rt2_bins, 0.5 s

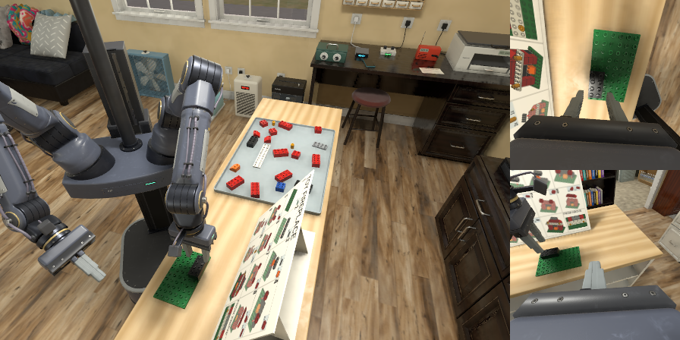R 578 -46 127, 61 59 -53, 69 -72 0, 0. L 551 186 70, 1 0 -100, -57 -82 0, 43. Base. Camera 1012 210 765, -72 22 -66, 29 96 0

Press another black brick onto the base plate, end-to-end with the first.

0 128 128 128 128 128 128 252 75 183 139 128 129 185 156 128 128 128
